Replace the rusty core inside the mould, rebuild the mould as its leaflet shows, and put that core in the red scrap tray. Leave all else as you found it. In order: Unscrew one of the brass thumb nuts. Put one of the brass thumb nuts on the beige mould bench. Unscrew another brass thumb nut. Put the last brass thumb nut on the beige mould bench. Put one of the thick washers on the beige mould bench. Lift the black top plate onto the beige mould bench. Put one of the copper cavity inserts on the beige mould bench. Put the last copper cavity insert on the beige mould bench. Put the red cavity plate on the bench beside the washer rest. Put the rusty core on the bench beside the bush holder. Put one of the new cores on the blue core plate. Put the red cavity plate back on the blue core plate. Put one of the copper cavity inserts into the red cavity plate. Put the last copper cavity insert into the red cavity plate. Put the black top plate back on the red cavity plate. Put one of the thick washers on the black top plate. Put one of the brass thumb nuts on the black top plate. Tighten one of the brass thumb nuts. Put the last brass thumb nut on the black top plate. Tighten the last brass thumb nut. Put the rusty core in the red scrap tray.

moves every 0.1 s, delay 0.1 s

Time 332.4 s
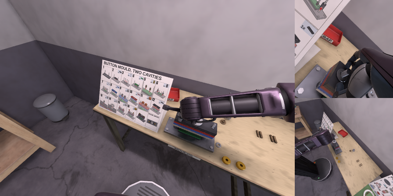C546 R540611328498600501544500590022t513516590i513564592m506537562r491534555l482533550e584535279

hold
hold
hold
R499501500
hold
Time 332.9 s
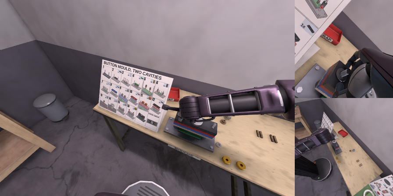C546 R540611328500600501544500590022t513516590i513564592m506537562r491534555l482533550e583534279

R499502500
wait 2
R498502500
R498503500
R499500500
Ri500500501
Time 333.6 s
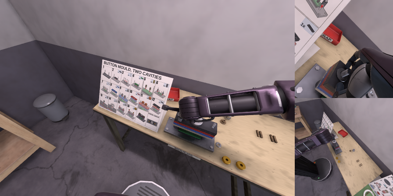C546 R540611329500600501544499590022t513516590i514563591m506537562r491534555l482533550e582535280

hold
hold
R498500499
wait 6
R499501500
hold
hold
hold
hold
Rt501505500i501495500
hold
hold
